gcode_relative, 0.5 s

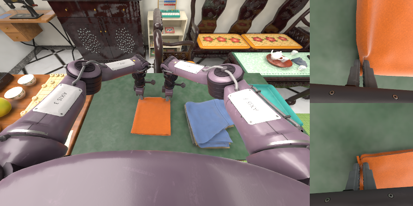R 563 -73 778, -14 1 -99, -99 3 14, 6. L 570 116 777, -13 0 -99, -99 3 13, 6. Base. Head 2 58. Camera 125 3 1411, 53 2 -85, 4 -100 0

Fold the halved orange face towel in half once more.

T1 G91 G1 X-4.7 Y-0.8 Z10.1 A0.1 B-1.0 C0.0 S5.0
T2 G91 G1 X-5.1 Y0.3 Z9.7 A0.2 B-0.9 C0.0 S4.7
